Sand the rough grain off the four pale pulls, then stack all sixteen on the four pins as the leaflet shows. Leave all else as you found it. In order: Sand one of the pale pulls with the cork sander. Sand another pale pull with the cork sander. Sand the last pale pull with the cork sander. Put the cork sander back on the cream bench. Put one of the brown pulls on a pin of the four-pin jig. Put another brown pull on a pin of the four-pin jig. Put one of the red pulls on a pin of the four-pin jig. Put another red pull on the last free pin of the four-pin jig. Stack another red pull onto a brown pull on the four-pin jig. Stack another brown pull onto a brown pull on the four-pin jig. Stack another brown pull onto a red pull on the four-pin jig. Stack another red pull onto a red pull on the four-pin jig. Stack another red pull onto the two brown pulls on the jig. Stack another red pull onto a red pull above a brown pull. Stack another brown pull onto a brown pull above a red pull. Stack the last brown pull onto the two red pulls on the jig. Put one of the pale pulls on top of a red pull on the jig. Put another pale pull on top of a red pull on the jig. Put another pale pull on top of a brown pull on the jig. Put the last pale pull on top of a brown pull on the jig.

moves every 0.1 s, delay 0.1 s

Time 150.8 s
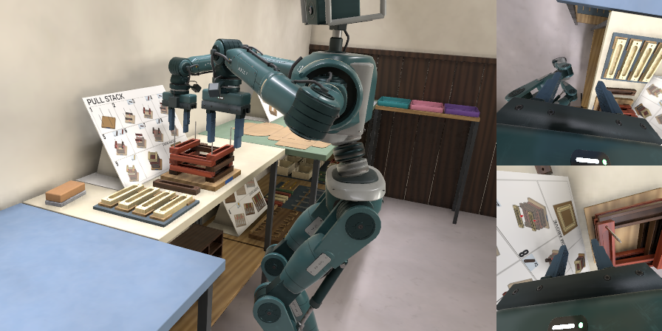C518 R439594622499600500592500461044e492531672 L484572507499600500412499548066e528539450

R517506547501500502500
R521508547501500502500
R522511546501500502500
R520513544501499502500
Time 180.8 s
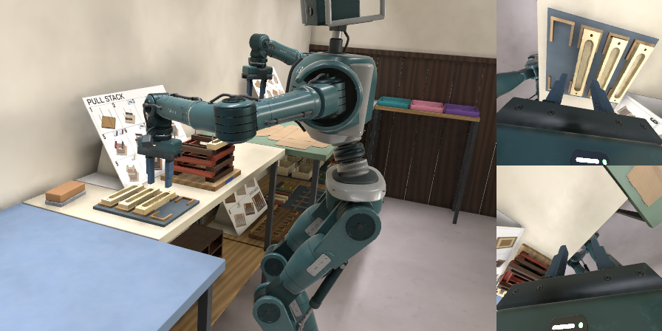C518 R505571671500600499586500551044e562537716 L440609525500600500408500538045e492549471

L494511492
L498506497
hold
hold
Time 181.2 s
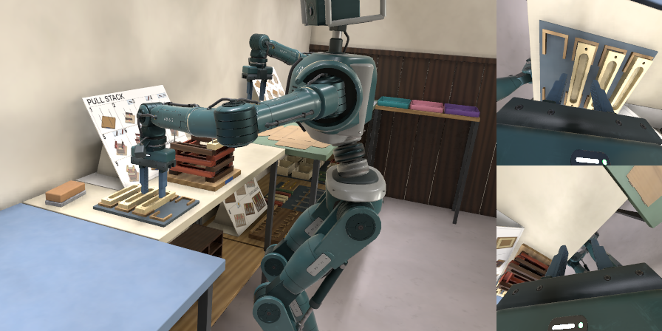C518 R505571671500600499586500551044e562537716 L437614522499600500408499538045e492551471

hold
L500505500
L500510500500499500500
L500514500e499502502
L499514500e499501502
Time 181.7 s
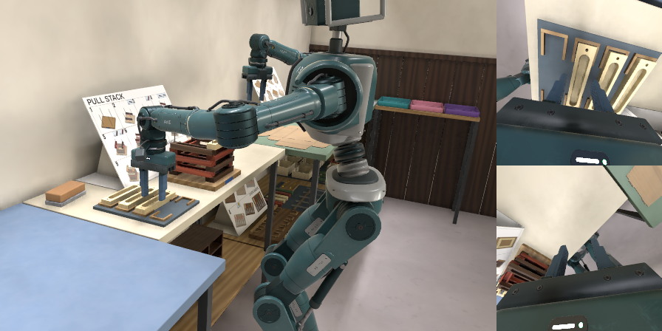C518 R505571671500600499586500551044e562537716 L437616522500600500407500537045e492552471

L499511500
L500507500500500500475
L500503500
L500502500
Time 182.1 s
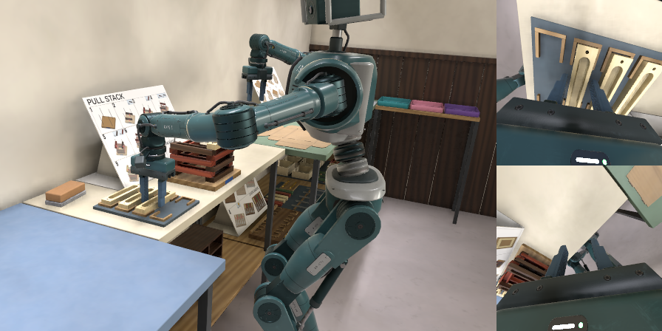C518 R505571671500600499586500551044e562536716 L437620522499600500407499537038e492552472

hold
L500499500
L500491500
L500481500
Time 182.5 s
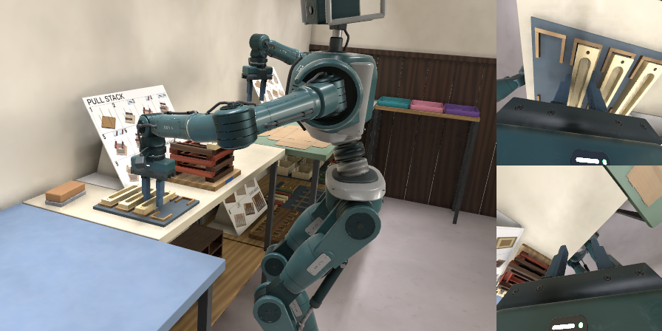C518 R505571671500600499586500551044e562536716 L437620522500600500407500537030e492552472

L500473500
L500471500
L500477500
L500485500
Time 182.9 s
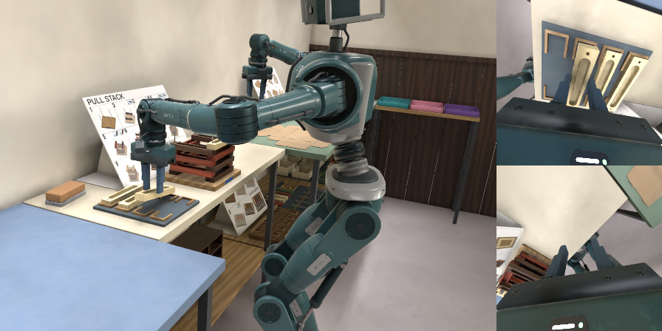C518 R505571671500600499586500551044e562536716 L437609522499600500407499537031e492549471

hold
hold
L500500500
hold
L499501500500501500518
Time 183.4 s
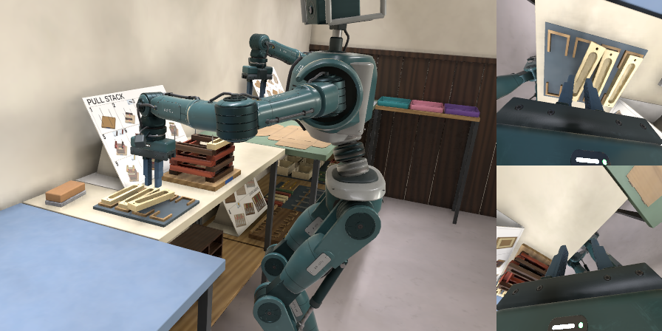C518 R505571671500600499586500551044e562536716 L437607522499600500407499537020e492548471

L497504500499505501500
L495509500498509501500
L493511501497511501500
L493511501497511501500
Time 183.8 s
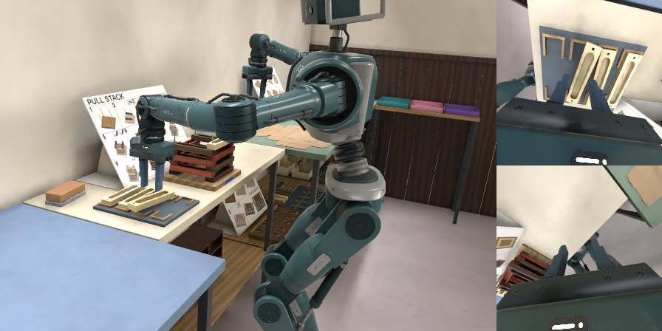C518 R505571671500600499586500551044e562536716 L436609522498600498411499545038e492549471

L496512500498507501500
L499513499
L500513500
L499513500
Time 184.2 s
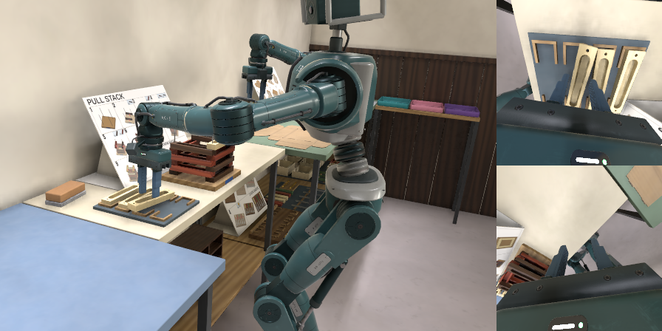C518 R505571671500600499586500551044e562536716 L434614522497600496415500552038e490550473

L499510500
L500507499500500500482
L500504500
hold
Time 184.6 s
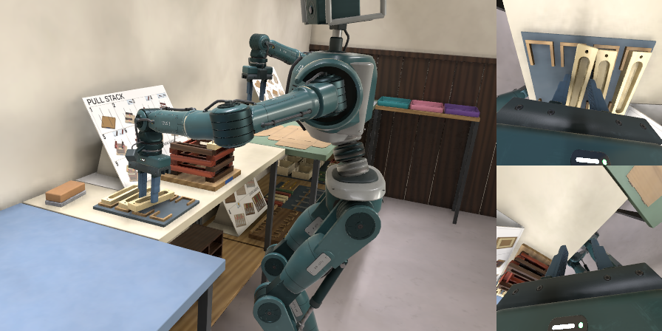C518 R505571671500600499586500551044e562536716 L434618522497600496415500552031e490552474

hold
L501501499
L501493500
L501483500
L500473501501500500500e500486497
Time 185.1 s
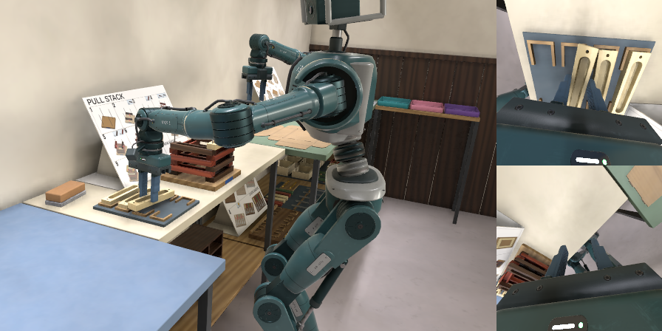C518 R505571671500600499586500551044e562536716 L434616522497600496415500552030e490552474

L500471500502500499500
L500476500503500498500
L501485500503500498500
L500493500
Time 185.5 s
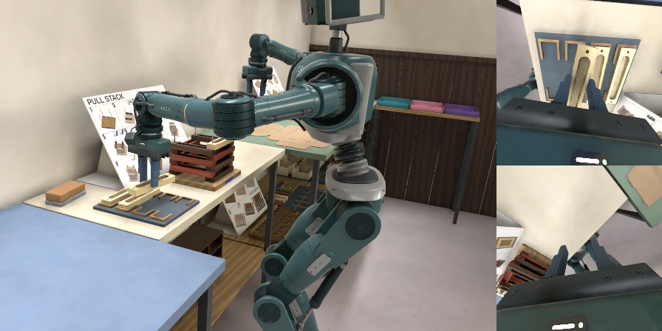C518 R505571671500600499586500551044e562537716 L434606522499600499415499552030e490547472

hold
hold
L502493510
L505485520500499500500
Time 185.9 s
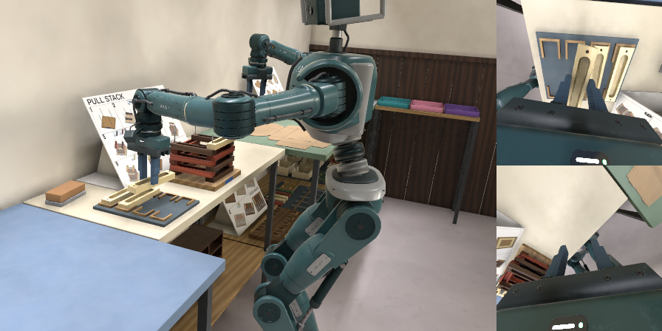C518 R505571671500600499586500551044e562537716 L434605522499600500415499552030e491547472

L507477529500498500500
L509474534500497500500
L510471540500497500500
L511470543500497499500
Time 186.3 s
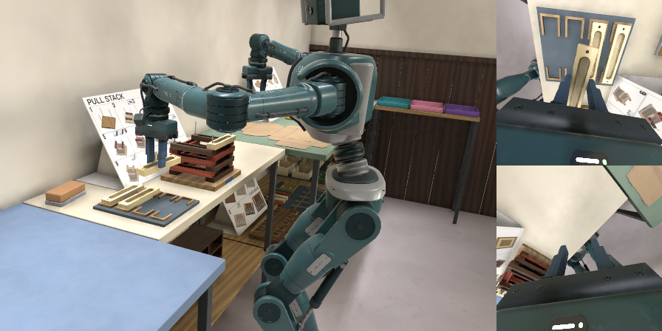C518 R505571671500600499586500551044e562537716 L438595535499600500413499550030e487544476

L512471547500497499500e481487527
L513473549500497500500e482484531
L514477551500497500500
L514481552500497500500
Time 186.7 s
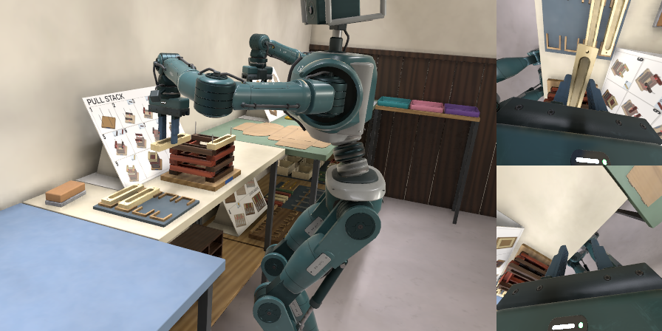C518 R505571671500600499586500551044e562536716 L443583555499600500411499546030e479539488

L514484554501497500500
L514488553500497500500
L514491552500497500500
L514493550501497500500
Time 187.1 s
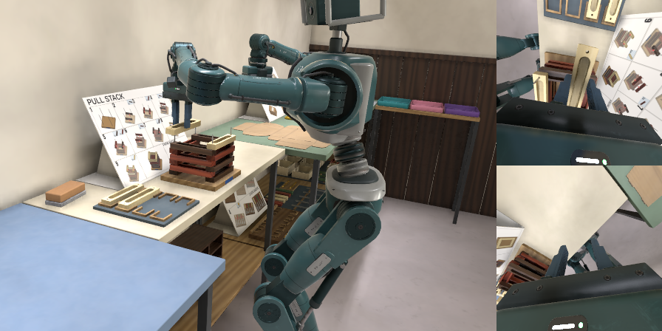C518 R505571671500600499586500551044e562537716 L449577577499600499409500542030e473536505

L513494545501498500500e496491537
L511495539500498500500e498492535
L508497529
L505499520501499500500
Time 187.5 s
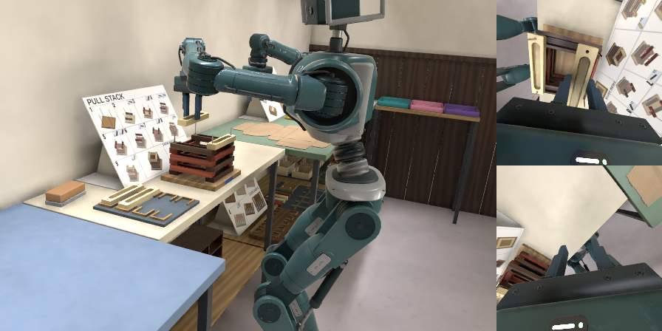C518 R505571671500600499586500551044e562536716 L454575595500600499408500539030e470533522

L502499509
L501500503
hold
L500500500
hold
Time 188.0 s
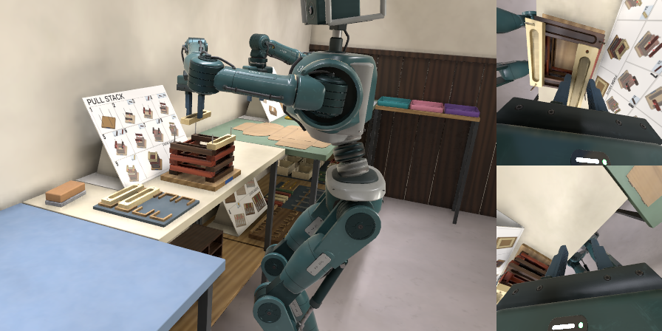C518 R505571671500600499586500551044e562536716 L455575599500600500408499538030e470533526

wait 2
L489499499
L479499499
L478502499
L484506499
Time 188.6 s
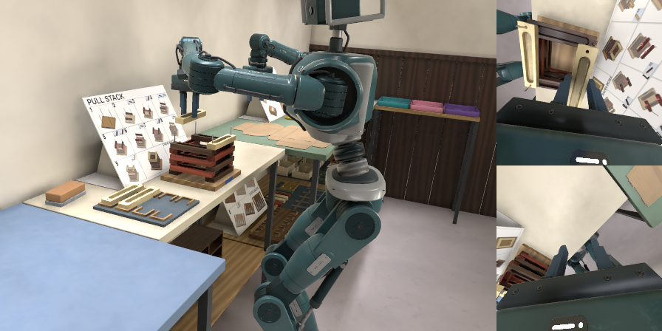C518 R505571671500600499586500551044e562536716 L449574599500600500408500538030e470533527

L491508499
L496508500500500501500
L499509500
L500510500
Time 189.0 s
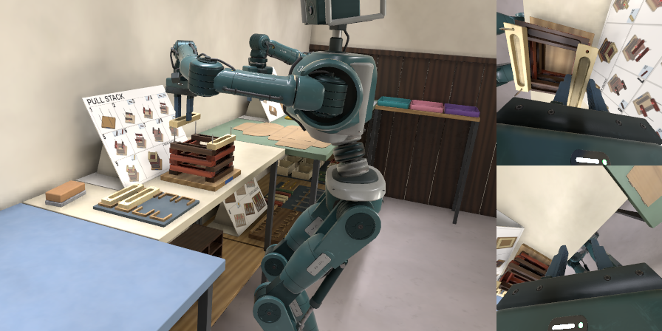C518 R505571671500600499586500551044e562536716 L446577598499600500408499538030e470534528

L500515500
L500519500
L500522500
L500523500e499508500
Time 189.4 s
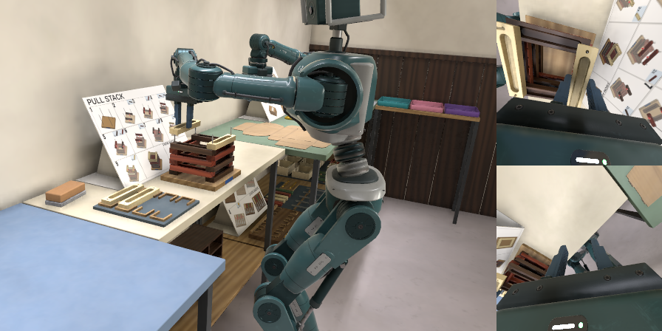C518 R505571671500600499586500551044e562536716 L446584598499600500407499538030e470537528

L500518500
L500510500500500500515
L500504500
hold
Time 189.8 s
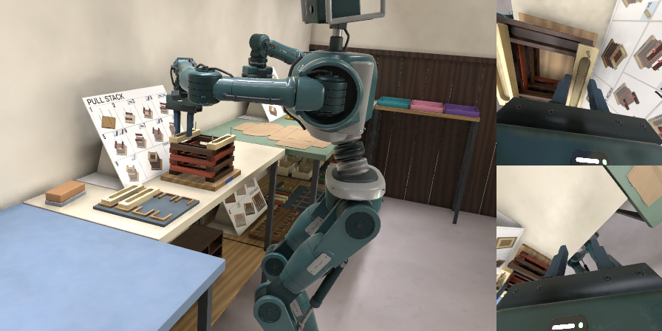C518 R505571671500600499586500551044e562536716 L446590598499600500407499538038e470540527

hold
hold
hold
L500491500
L499482499
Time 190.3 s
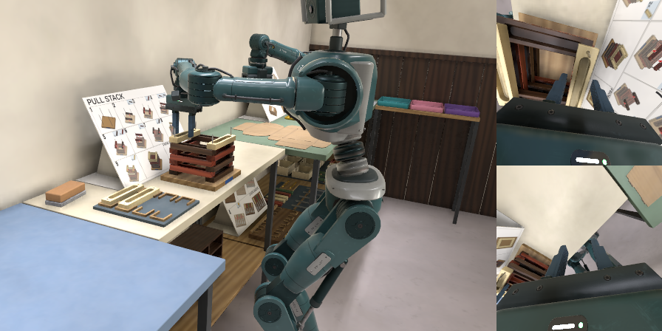C518 R505571671500600499586500551044e562536716 L446590598499600500408499538045e470540527

L495480490
L491485480
L487490469
L485495462
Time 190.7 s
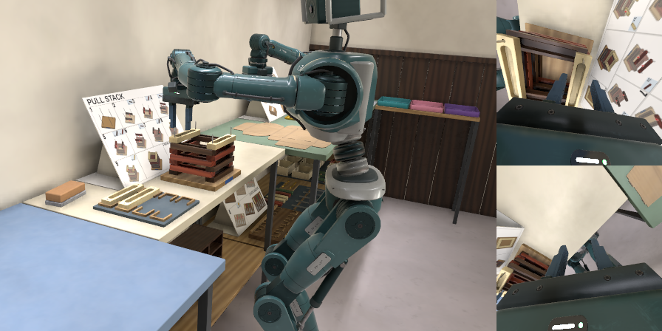C518 R505571671500600499586500551044e562536716 L443583593499600500408499538045e470537524

L484502456
L484508452e506504461
L484515449e508506460
L485520449e510508462
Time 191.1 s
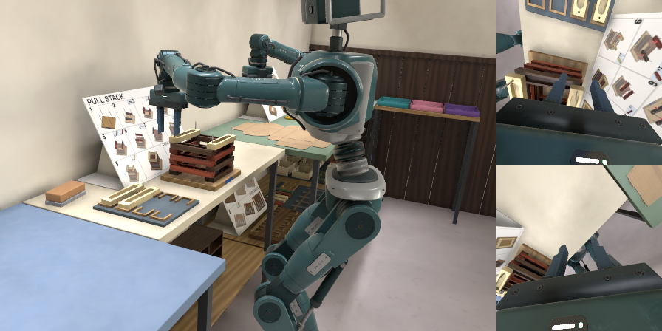C518 R505571671500600499586500551044e562536716 L437585574499600500408499538045e471538510

L486524450
L486526450
L487528451
L488529452
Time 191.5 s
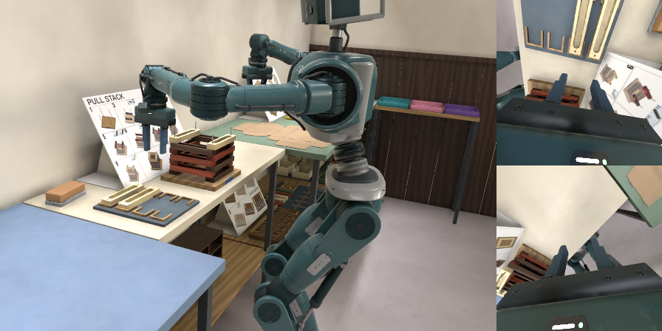C518 R505571671500600499586500551044e562536716 L431595553499600500408499538045e476542495

L488529455
L489528458
L491526464e510507485
L493523471e508506489
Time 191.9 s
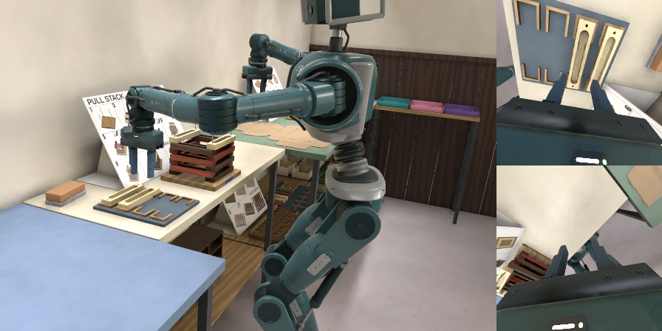C518 R505571671500600499586500551044e562536716 L426607534499600500408499538045e481548484

L496517481e505504493
L498512491
L498505497
hold
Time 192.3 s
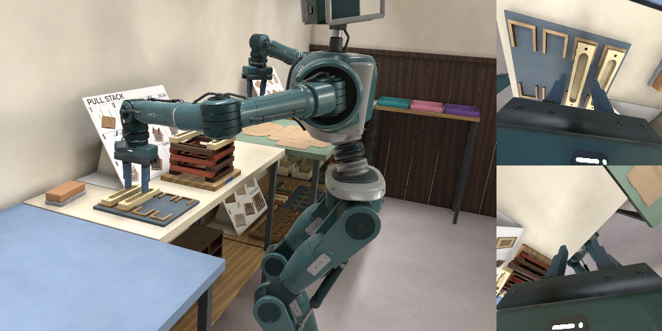C518 R505571671500600499586500551044e562536716 L425613527499600500408499538045e484550481

L500500500
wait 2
L501506500
L501511501
L501514501
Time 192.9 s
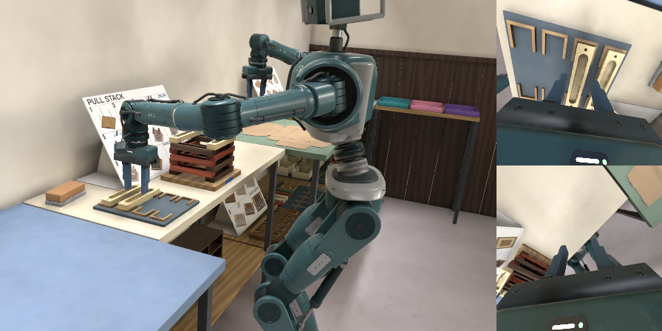C518 R505571671500600499586500551044e562536716 L425614527499600500408499538045e484550481

L500514500
L500511500
L500507500500500500475
L500503500
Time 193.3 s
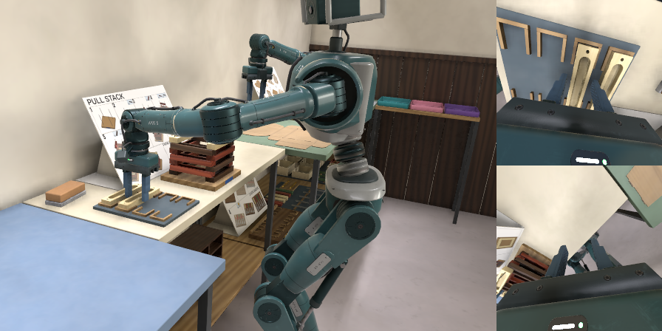C518 R505571671500600499586500551044e562536716 L425620527499600500407499538045e484553482

L500502500
hold
L500499500
L500491500
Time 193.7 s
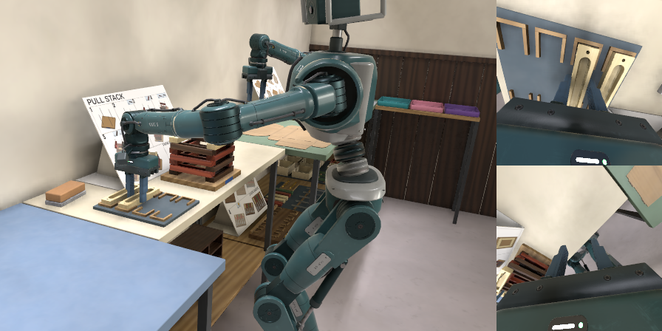C518 R505571671500600499586500551044e562536716 L425621527499600500408499538030e484553482

L500481500
L500473500
L500471500
L500477500
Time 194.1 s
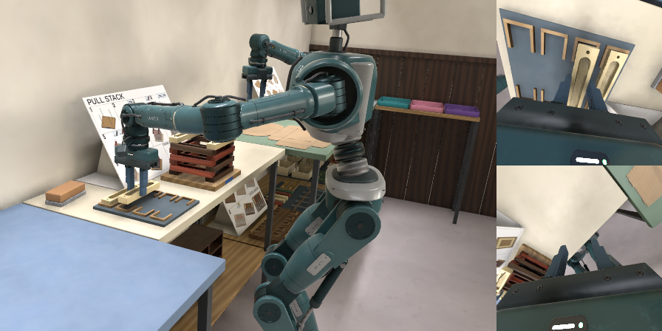C518 R505571671500600499586500551044e562536716 L425614527499600500408499538030e484551481

L500485500
L500493500
hold
hold
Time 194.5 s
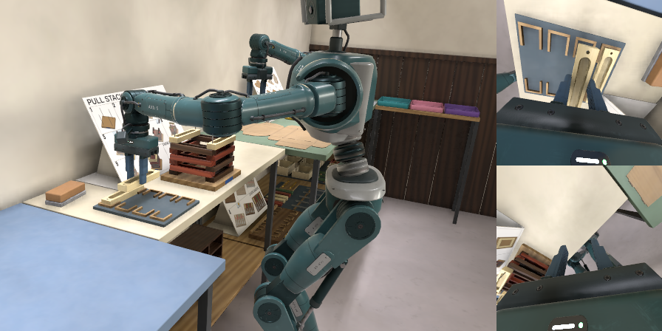C518 R505571671500600499586500551044e562536716 L425607527499600500408499538030e484548481

hold
L503496505500495500500
L505491510500489500500e499495501
L508486515500485500500e498492502
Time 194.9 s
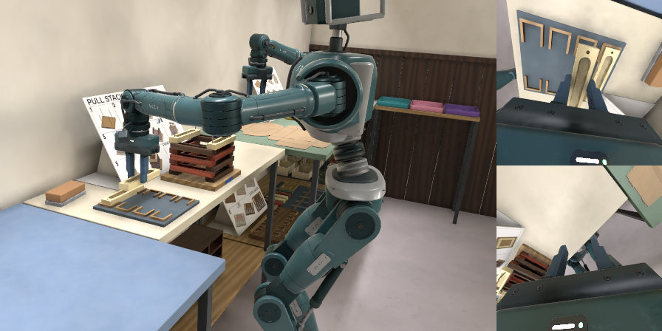C518 R505571671500600499586500551044e562536716 L426606529499600500406499533030e484548481

L509483518500483500500e497493504
L511481521500481500500e497493504
L512479522500480500500e495493507
L513478524500480499500e496492506
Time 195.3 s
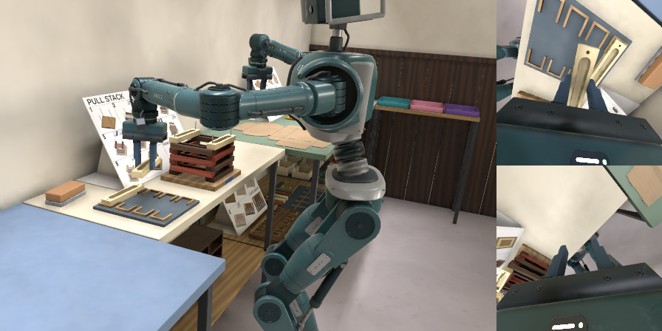C518 R505571671500600499586500551044e562536716 L430599536499600500400499508030e483545482

L514477525501480499500e494490509
L515477526500480500500
L515476528500480500500
L516478529500480500500
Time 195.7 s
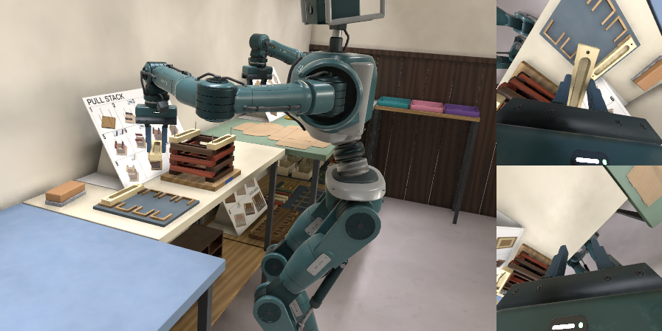C518 R505571671500600499586500551044e562536716 L435589547499600500402499480030e480541486

L516478529500480500500
L516479529500480500500
L516480530501480500500
L517482530501480500500
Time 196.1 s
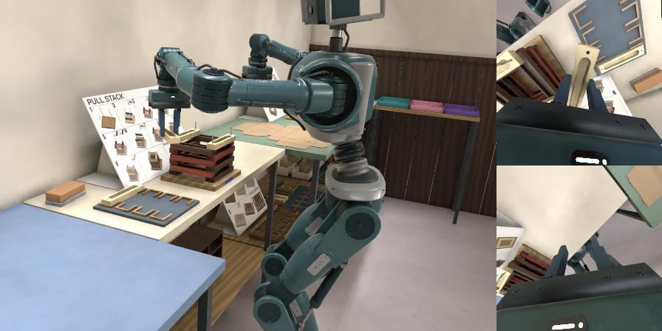C518 R505571671500600499586500551044e562536716 L442580559499600500412499452030e477538493

L518485530500480500500e493487521
L518489530500480499500
L518492529500480499500
L517496528500480500500
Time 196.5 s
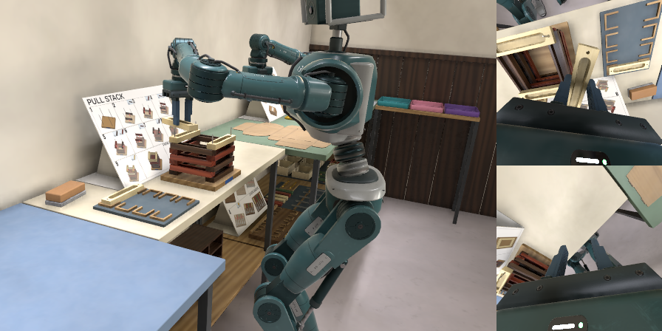C518 R505571671500600499586500551044e562536716 L450574572499600500429500429030e474533501

L517499527500480500500
L516501525501481500500
L513502522501483500500
L510503516500487500500
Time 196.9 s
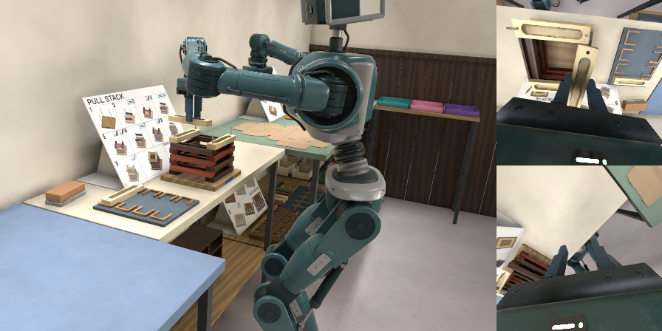C518 R505571671500600499586500551044e562536716 L456574583499600500452500412030e472532510

L507503511500491500500
hold
L501500502
L500500500500500500500
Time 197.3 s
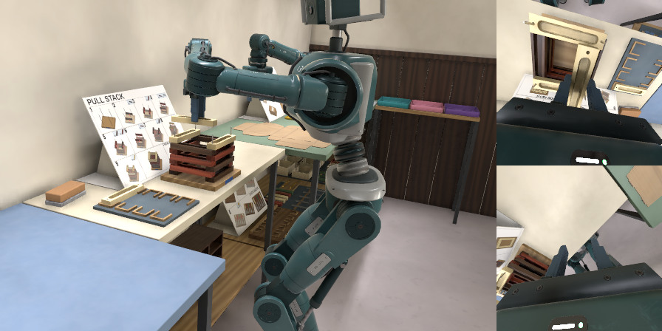C518 R505571671500600499586500551044e562536716 L459575587499600500462500408030e471532514

hold
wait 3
L501501489500499500500
L502502478
L502504477500499500500
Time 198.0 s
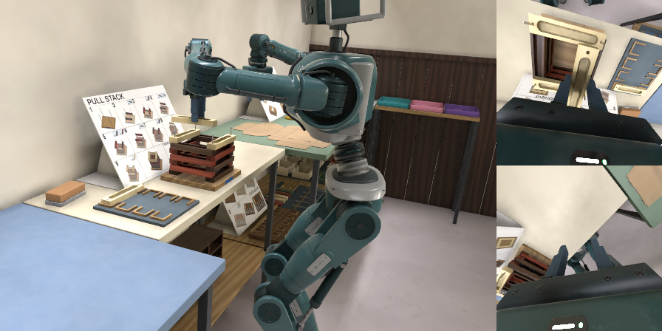C518 R505571671500600499586500551044e562536716 L459575586499600500462500407030e471532512

L501507483
L501508492
L500508497
L500509500
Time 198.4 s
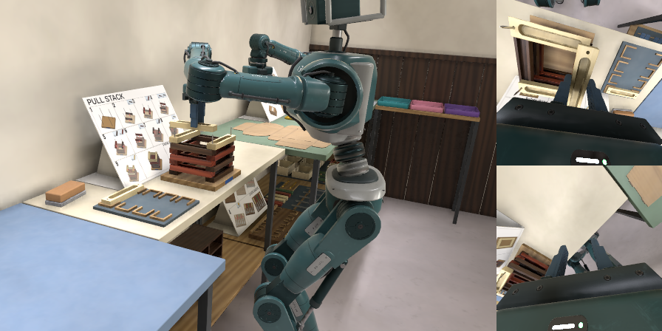C518 R505571671500600499586500551044e562536716 L459577578499600500463500407030e473534505

L500511500
L500516500
L500519500e500506499
L500516500
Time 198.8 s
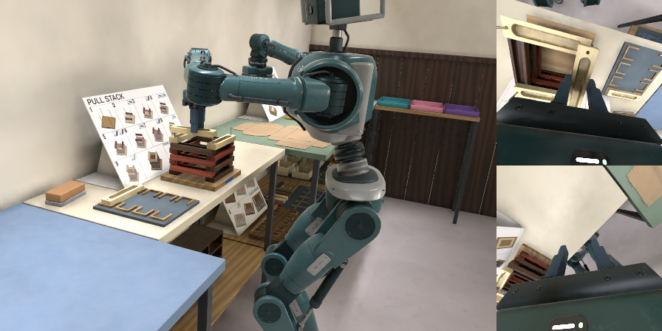C518 R505571671500600499586500551044e562536716 L459582578499600500463500407030e472537505

L500510500500500500515
hold
hold
L500500500
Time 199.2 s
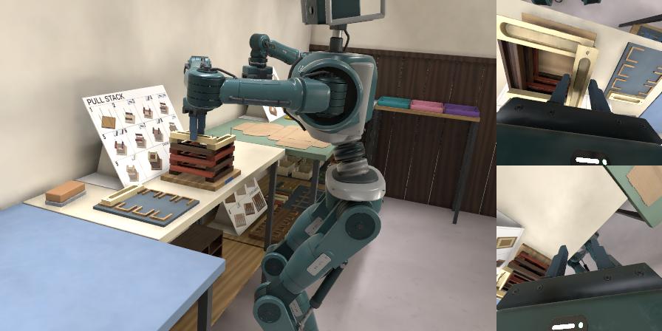C518 R505571671500600499586500551044e562536716 L459587578499600500463500407041e472538504

hold
hold
L500491500
L499482499500499500500
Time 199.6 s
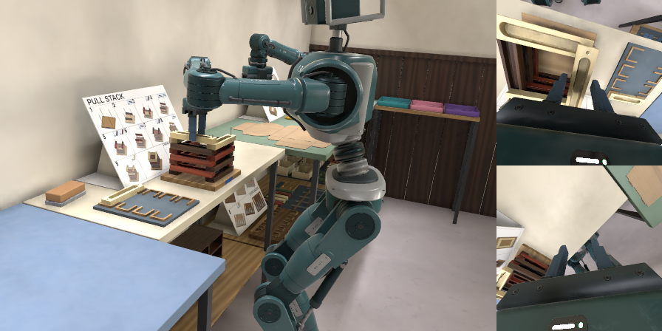C518 R505571671500600499586500551044e562536716 L459587578499600500463500407045e472538505

L495479496500495500500
L491484491500490500500
L486489487500486500500
L483492484500483500500
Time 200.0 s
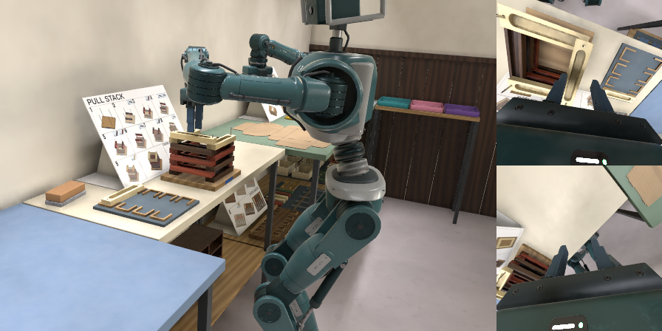C518 R505571671500600499586500551044e562536716 L457579576499600500472500404045e473535504

L481497482500481500500
L479502481500480500500
L478508480500480500500
L477512479500480501500
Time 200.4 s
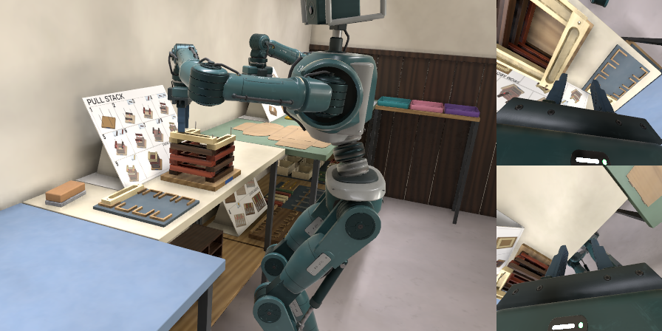C518 R505571671500600499586500551044e562536716 L449579568500600500499500400045e474535499

L477516479500480501500
L476519480500480500500e504505490
L476521480500481500500
L476522480500481500500
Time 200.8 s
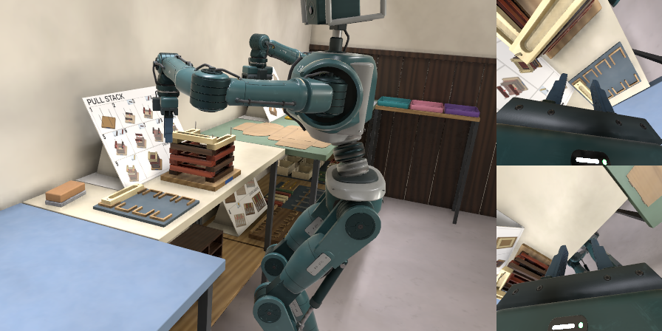C518 R505571671500600499586500551044e562536716 L439586559500600500528500404045e476537495

L477523480500480500500
L477523480500480501500
L478523481500480501500
L478523482500480501500
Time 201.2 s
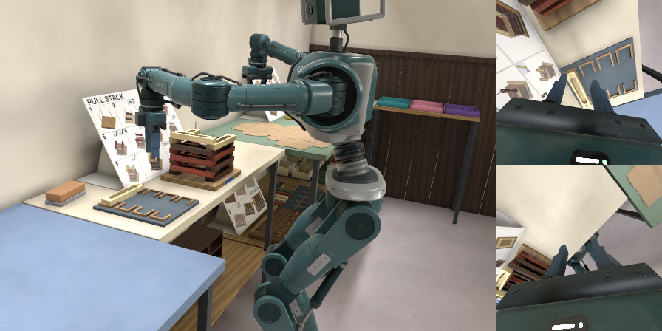C518 R505571671500600499586500551044e562536716 L429595551499600500554500416045e477542493

L479523483500480500500
L480522484500480500500
L482521485500480500500
L484520486500481501500
